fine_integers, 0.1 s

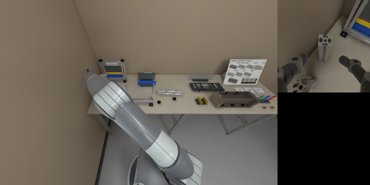R 567 700 219, 52 47 -71, 67 -74 0, 68, tips 0 -46 176, 30 124 157, 0 45 178, -30 124 157. Base. Camera 16 172 821, 64 12 -76, 19 -98 0
56687,69980,21891,-25021,-9625,-10271,6768,0,-4638,17610,3034,12446,15662,0,4460,17817,-3034,12445,15662,0,0,0

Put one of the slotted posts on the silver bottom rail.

57634,70610,20661,-25057,-9576,-10281,6801,0,-4639,17626,3034,12454,15652,0,4456,17824,-3034,12454,15652,0,0,0
